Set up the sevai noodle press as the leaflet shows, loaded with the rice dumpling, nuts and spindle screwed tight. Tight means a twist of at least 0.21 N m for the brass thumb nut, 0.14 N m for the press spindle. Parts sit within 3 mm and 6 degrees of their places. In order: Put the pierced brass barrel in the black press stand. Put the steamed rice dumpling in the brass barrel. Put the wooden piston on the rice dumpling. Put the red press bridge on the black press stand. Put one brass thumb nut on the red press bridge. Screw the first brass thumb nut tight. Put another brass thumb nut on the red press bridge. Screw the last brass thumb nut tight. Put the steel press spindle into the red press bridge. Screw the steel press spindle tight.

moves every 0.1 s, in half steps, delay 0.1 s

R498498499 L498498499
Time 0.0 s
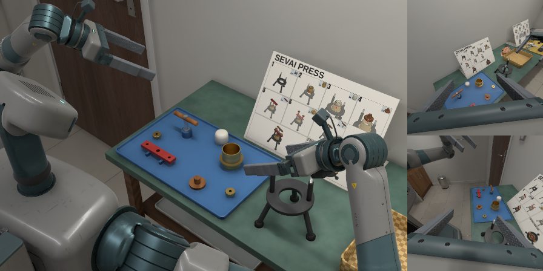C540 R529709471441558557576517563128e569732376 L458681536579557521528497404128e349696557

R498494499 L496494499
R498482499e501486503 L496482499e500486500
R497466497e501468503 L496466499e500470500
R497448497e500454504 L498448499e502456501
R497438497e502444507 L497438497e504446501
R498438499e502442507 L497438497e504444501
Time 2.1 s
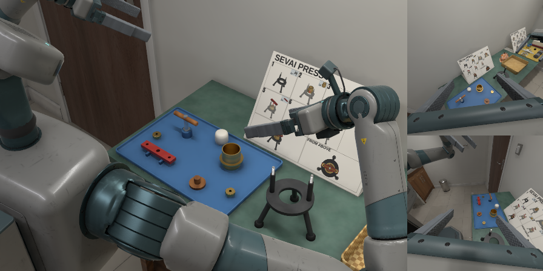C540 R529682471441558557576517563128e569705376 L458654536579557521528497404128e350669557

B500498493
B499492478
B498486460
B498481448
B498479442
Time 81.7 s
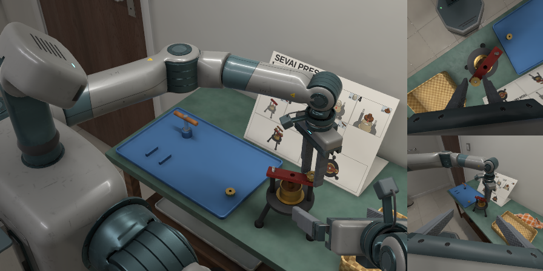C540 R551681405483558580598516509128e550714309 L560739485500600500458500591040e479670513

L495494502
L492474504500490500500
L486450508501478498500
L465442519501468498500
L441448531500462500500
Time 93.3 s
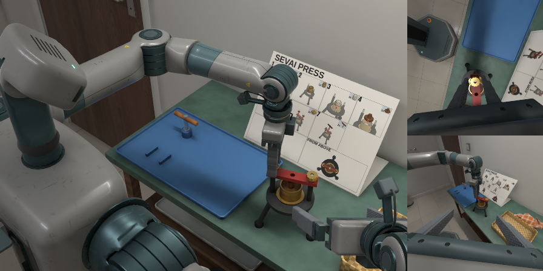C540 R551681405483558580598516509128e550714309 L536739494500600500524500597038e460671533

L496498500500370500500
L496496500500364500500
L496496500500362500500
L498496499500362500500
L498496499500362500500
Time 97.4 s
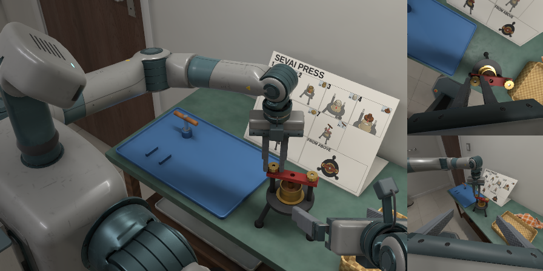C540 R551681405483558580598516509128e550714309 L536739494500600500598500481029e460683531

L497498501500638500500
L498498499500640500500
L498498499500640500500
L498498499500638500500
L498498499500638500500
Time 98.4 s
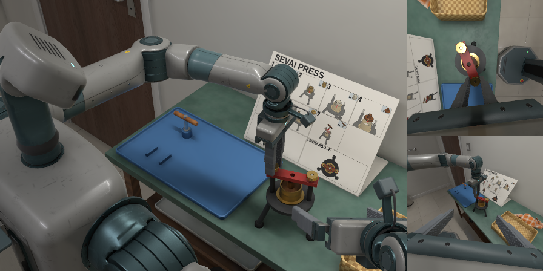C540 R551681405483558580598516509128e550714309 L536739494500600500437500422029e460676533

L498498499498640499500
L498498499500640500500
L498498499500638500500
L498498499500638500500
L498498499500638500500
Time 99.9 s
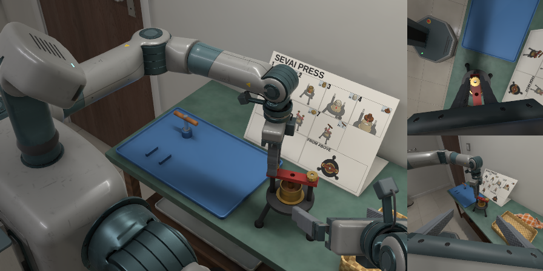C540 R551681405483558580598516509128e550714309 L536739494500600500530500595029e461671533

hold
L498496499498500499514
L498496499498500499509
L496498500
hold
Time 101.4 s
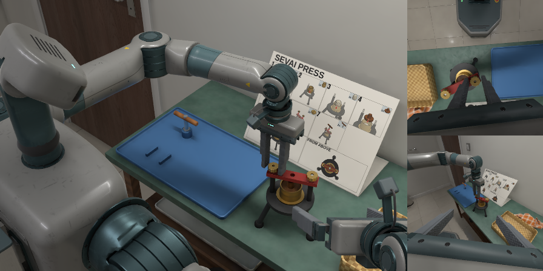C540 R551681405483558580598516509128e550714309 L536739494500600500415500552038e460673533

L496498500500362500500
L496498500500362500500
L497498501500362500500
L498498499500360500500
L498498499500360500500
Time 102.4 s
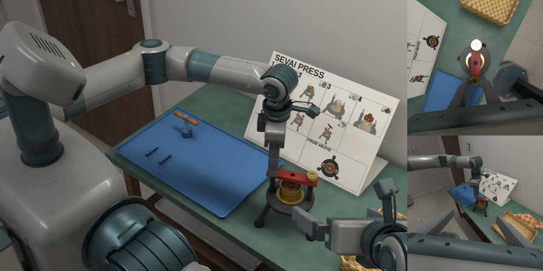C540 R551681405483557580598517509128e549714309 L536739494500600500493499400038e460678532

L498498499500362500500
L496498499502362501500
L496498500502362501500
L497498501502362501500
L498498499500360500500
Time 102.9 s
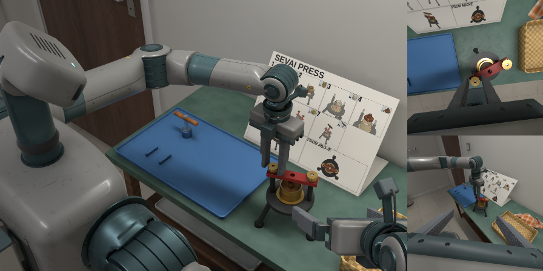C540 R551681405483558580598517509128e549714309 L536739494500600500582500443038e460681532

L496498499500360500500
L496498499500362500500
L497498501500362500500
L498498499500370500500
L496498499500408500500
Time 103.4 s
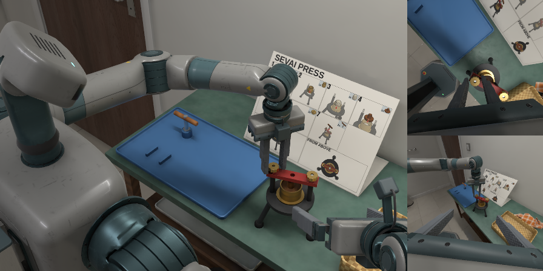C540 R551681405483558580598516509128e549714309 L536739494500600499591500541038e460685531

L496498499502452501500
hold
L497498501500496500481
hold
hold
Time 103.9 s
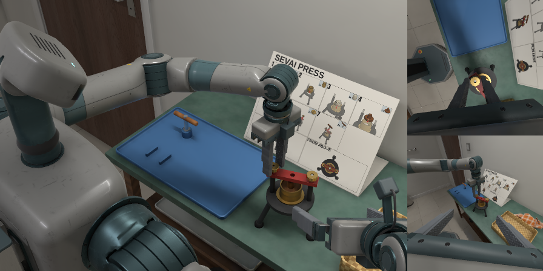C540 R551681405483558580598516509128e549714309 L536739494500600500575500567029e461686530

hold
L497498501500508500500
L497498501500546500500
L497498501500590500500
L497498501500622500500
L497498501500634500500
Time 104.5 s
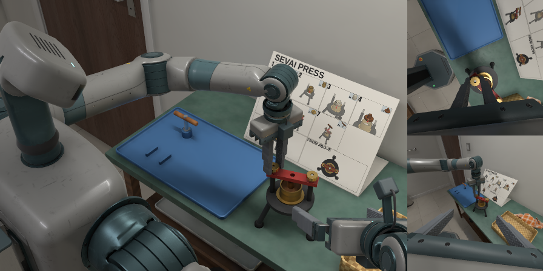C540 R551681405483558580598516509128e549714309 L536739494500600500588500548029e460685531

L497498501500638500500
L497498501500638500500
L497498501500638500500
L497498501500638500500
L497498501500638500500
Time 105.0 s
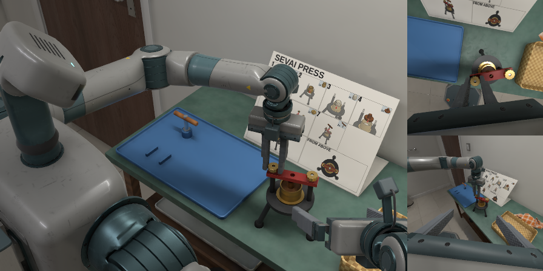C540 R551681405483558580598516509128e549714309 L536739494500600500588500452029e460681532

L497498501500638500500
L497498501500638500500
L498498499500640500500
L498498499498640499500
L498498499498640499500
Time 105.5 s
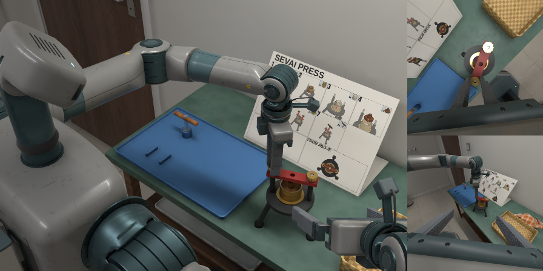C540 R551681405483558580598516509128e549714309 L536739494500600500504500400029e460677532

L498498499498638499500
L498498499498638499500
L498498499500638500500
L498498499500638500500
L498498499500638500500
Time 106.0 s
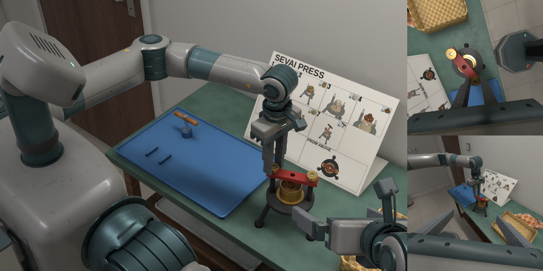C540 R551681405483558580598516509128e549714309 L536739494500600500416500445029e460675533

L498498499500638500500
L498498499500640500500
L498498499500640500500
L496498499500640500500
L496498499500638500500
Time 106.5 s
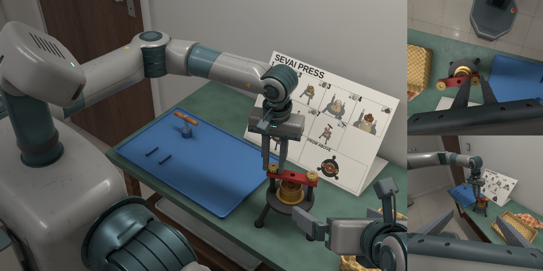C540 R551681405483558580598516509128e549714309 L536739494500600500410500544029e460673533

L496498499500638500500
L496498499500638500500
L496498499500638500500
L496498499500632500500
L496498499500594500500
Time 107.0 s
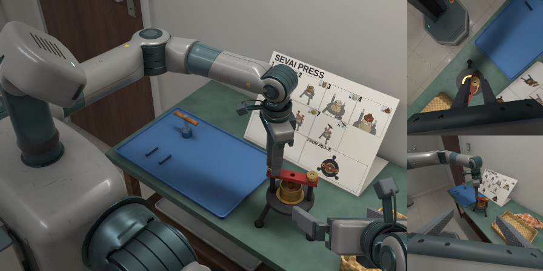C540 R551681405483558580598517509128e549714309 L536739494500600500491500600029e460671533

hold
hold
L496498500500504500500
hold
hold
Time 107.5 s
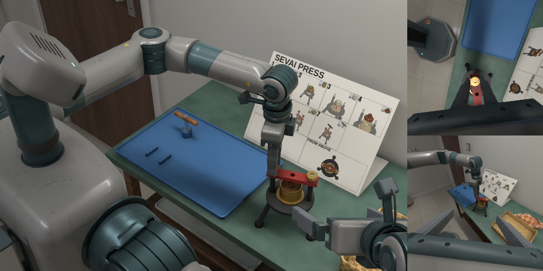C540 R551681405483558580598517509128e549714309 L536739494500600500531500595029e460670533

hold
L496498500500500500515
L496498500500500500509
L498498499
hold
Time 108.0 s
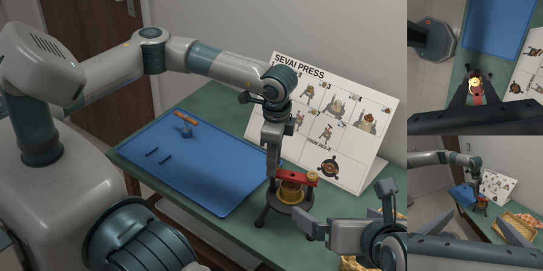C540 R551681405483558580598516509128e549714309 L536739494500600500532500595038e460670533

L498498499500476500500
L498498499500432500500e504514495
L496498500500392500500
L496498500500370500500
L497498501500364500500
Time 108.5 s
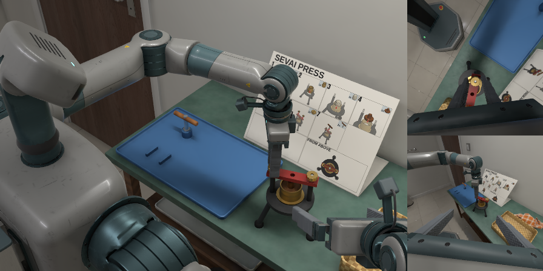C540 R551681405483558580598517509128e549714309 L536739494500600500491500600038e460672533

L498498499500362500500
L498498499500362500500
L496498499500362500500
L496498500500362500500
L496498500500362500500
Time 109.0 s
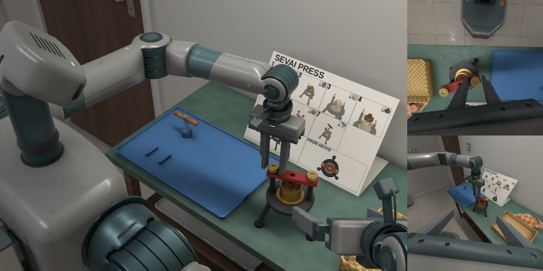C540 R551681405483558580598516509128e549714309 L536739494500600500410500544038e460674533

L497498501500360500500
L497498501501360498500
L498498499501362498500
L498498499500362500500
L496498499500362500500
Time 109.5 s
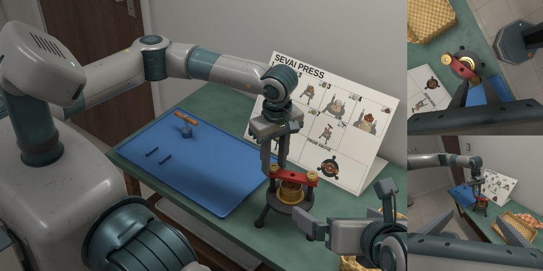C540 R551681405483558580598517509128e549714309 L536739494500600500416500445038e460675533

L496498499500362500500
L496498500500362500500
L497498501500362500500
L497498501500362500500
L497498501500362500500
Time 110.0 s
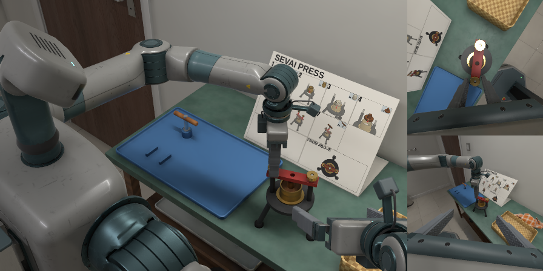C540 R551681405483558580598516509128e549714309 L536739494500600500503500400038e460678532

L498498499500362500500
L496498499500362500500
L496500499502360501500
L496498500502360501500
L498498499500362500500
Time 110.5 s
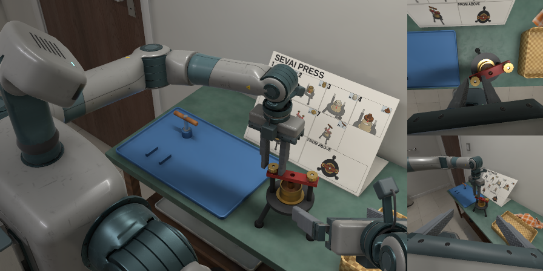C540 R551681405483558580598516509128e549714309 L536739494500600500587500451038e460681532

L498498499500362500500
L496498499500362500500
L497498501502362501500
L496498499500386500500
L496498499500430500500
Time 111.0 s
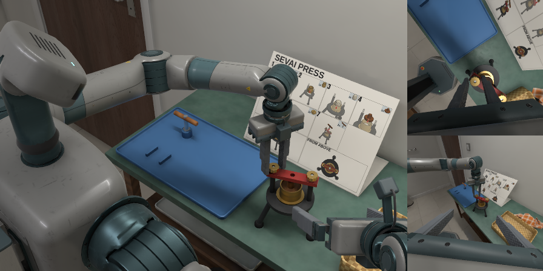C540 R551681405483558580598516509128e549714309 L536739494500600500587500549038e460685531

hold
L497498501
L497498501500498500481
L497498501500500500500
hold
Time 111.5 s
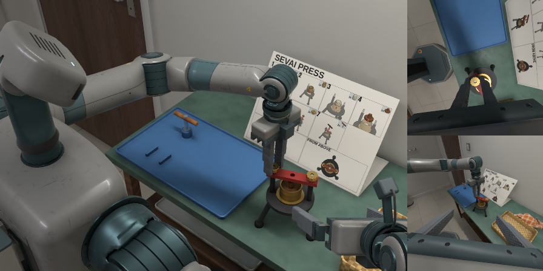C540 R551681405483558580598516509128e549714309 L536739494500600500575500567029e460686531

hold
L498498499500524500500
L498498499500564500500
L498498499500602500500
L498498499500622500500
L498498499500628500500
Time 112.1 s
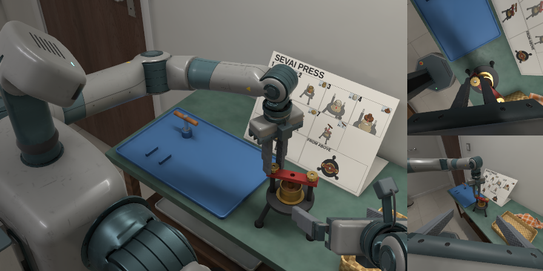C540 R551681405483558580598516509128e549714309 L536739494500600500591500541029e460685531

L498498499500628500500
L498498499500628500500e502492501
L498498499500630500500
L498498499500630500500
L498498499500630500500
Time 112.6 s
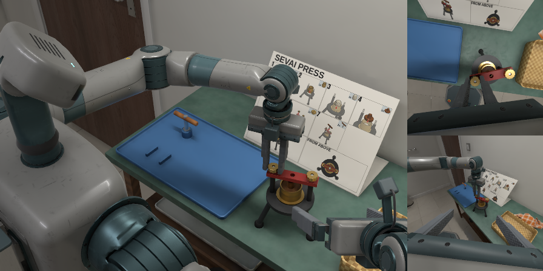C540 R551681405483558580598516509128e550714309 L536739494500600500587500450029e460682532

L498498499500630500500
L498498499500630500500
L498498499500630500500
L498498499500630500500
L498498499498630499500
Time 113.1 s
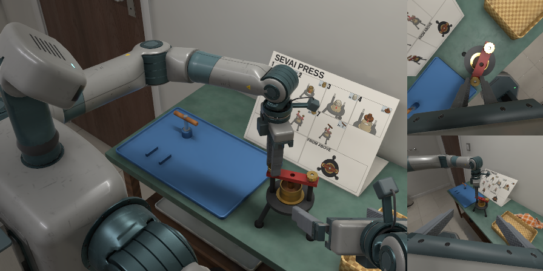C540 R551681405483558580598516509128e550714309 L536739494500600500508500400029e460678532

L497498501498630499500
L497498501498630499500
L497498501500630500500
L498498499500630500500
L498498499500630500500
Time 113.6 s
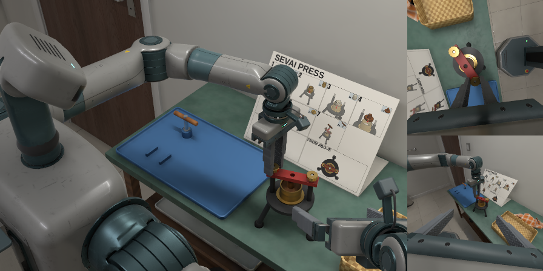C540 R551681405483558580598517509128e550714309 L536739494500600500423500437029e460676533

L498498499500630500500
L498498499500630500500
L497498501500630500500
L497498501500630500500
L497498501500630500500
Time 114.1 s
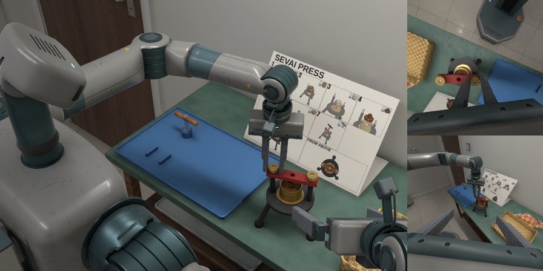C540 R551681405483558580598516509128e550714309 L536739494500600500404500528029e460674533

L497498501500630500500
L498498499500606500500
L496498499500566500500
L496498499
hold
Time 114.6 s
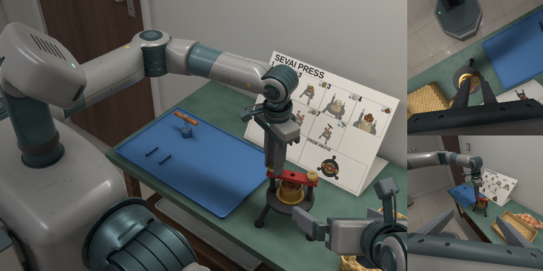C540 R551681405483558580598517509128e550714309 L536739494500600500455500589029e460672533

hold
hold
L496498499500502500514
L496498499500502500512
hold
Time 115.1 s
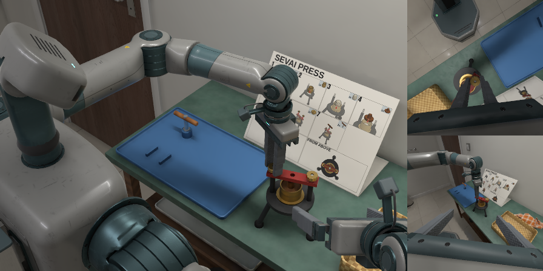C540 R551681405483558580598516509128e550714309 L536739494500600500458500591041e460672533

L497498501
L497494503
L494476504500490500500
L489452511500478500500
L476436529500468500500
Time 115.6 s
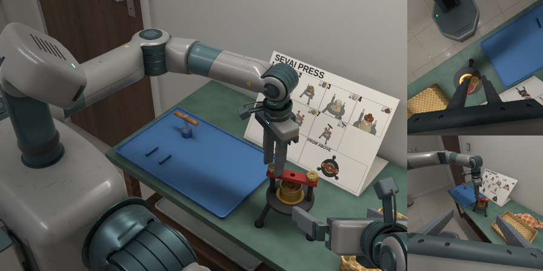C540 R551681405483558580598517509128e550714309 L536737495500600500456500590040e460671533

L462432550500462500500
L453448563500456500500
L449468568500454500500
L445484573500452500500
L442492581500452500500
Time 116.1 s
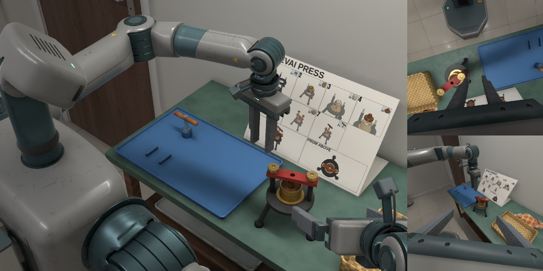C540 R551681405483558580598516509128e550714309 L528727506500600500431500573040e452665540

L438496586500452500500
L435498587500454500500
L435498589500454500500
L435498589500454500500
L434498591500452500500
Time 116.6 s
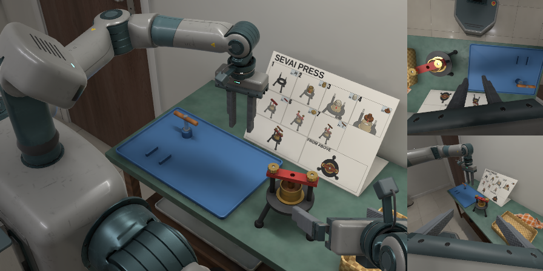C540 R551681405483557580598516509128e550714309 L516726524500600500410500544040e436665549

L435500589500452500500
L435500589500452500500
L435500589500454500504
L435498589500454500500
L435500589500454500497
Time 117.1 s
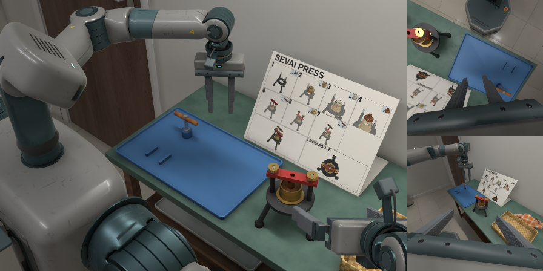C540 R551681405483557580598516509128e550714309 L502726544501600500401501511044e419666556

L437506588500452500500
L439516584500452500500
L443526579501452503500
L447534574502454501500
L449544568502454501500
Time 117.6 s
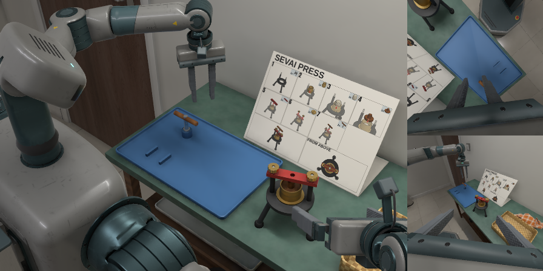C540 R551681405483558580598516509128e550714309 L490729562500600500403500475042e406667559

L452554565500454500500
L453566562500452500500
L457574558500452500500
L459580553500454500500
L462580550502456501500
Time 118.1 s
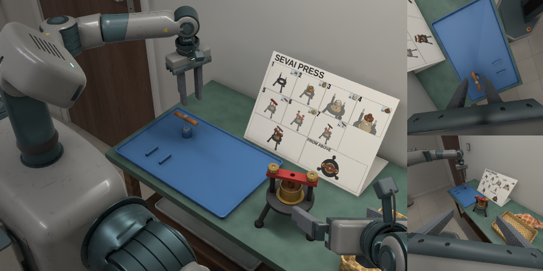C540 R551681405483558580598516509128e550714309 L481743576500600499418499443042e398673559

L467570543503462499500
L472556534503468499500
L483534522
hold
L497502501500498500500
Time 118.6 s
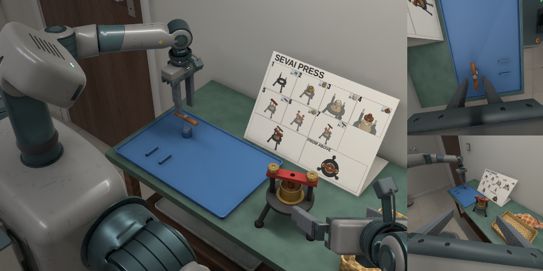C540 R551681405483558580598516509128e550714309 L475756584500600500433500425042e394680559

hold
hold
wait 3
L501498498
hold
hold
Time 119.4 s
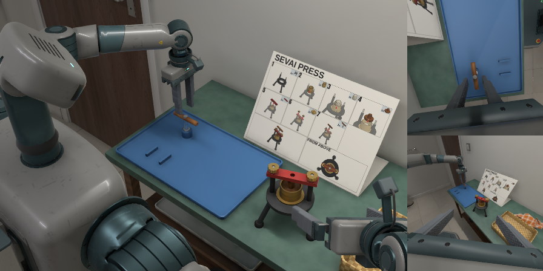C540 R551681405483558580598516509128e550714309 L475756584500600500434500425042e394680559

hold
L496518499
L496538499
L496550499
L498550499
L498540499
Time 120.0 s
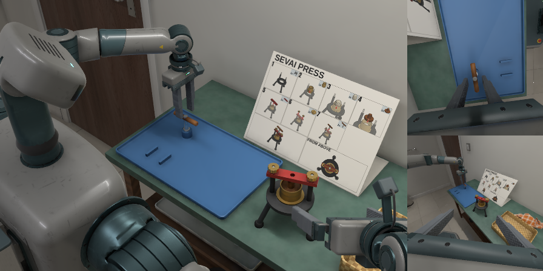C540 R551681405483558580598516509128e550714309 L475761583500600500434499425042e395682558

L498532499
L498518499
hold
L498500499
L498498499500500500467
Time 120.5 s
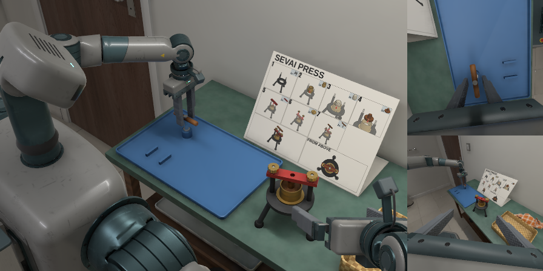C540 R551681405483558580598516509128e550714309 L475767584500600500434500425042e395685558

hold
hold
hold
L498496499
L498484499
L498468499
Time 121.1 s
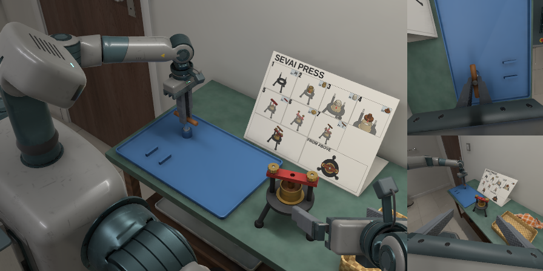C540 R551681405483558580598516509128e550714309 L475767584500600500434499425015e395685558

L498456499
L499452497e499472504
L496448499
L498448499
L498462499
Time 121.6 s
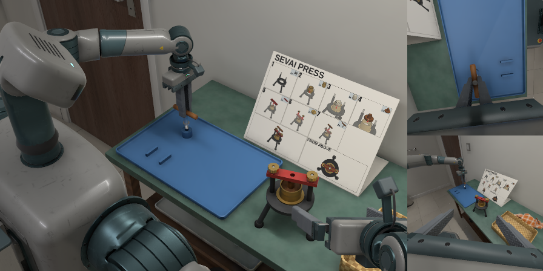C540 R551681405483558580598516509128e550714309 L475759584500600500434500425015e394681558

hold
L498492499
L498496499
hold
hold
L511486481501498498500
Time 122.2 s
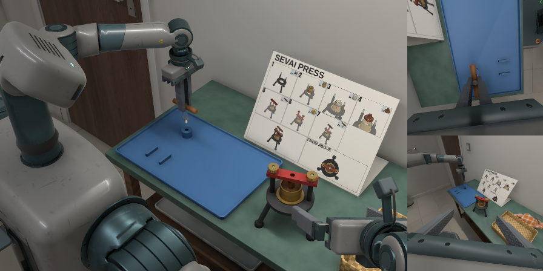C540 R551681405483558580598516509128e550714309 L475755584500600500434499425015e394679559

L527472463501496498500
L547454438500494500500
L559442424500492500500
L565434413500490500500
L569432408500490500500
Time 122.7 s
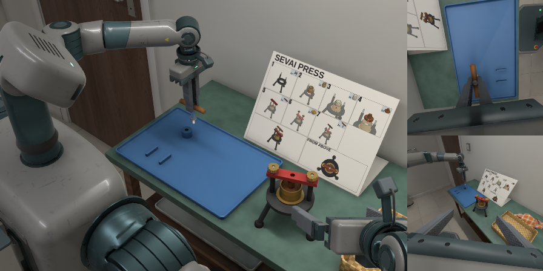C540 R551681405483558580598516509128e550714309 L483747573500600500437500423015e398677559

L569434408500490500500
L569432408500490500500
L569432408498490499500
L569432408498490499500
L569432408498490499500
